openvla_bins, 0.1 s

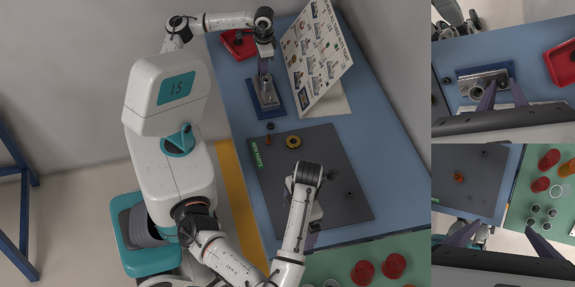R 228 224 1376, 4 59 81, 32 76 -57, 128. L 174 -267 1872, 4 59 80, -18 -79 59, 36. Base. Camera 1425, -4 -59 -81

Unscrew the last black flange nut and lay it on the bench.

128 128 128 128 128 128 255 128 128 128 128 128 128 0 128 128 128
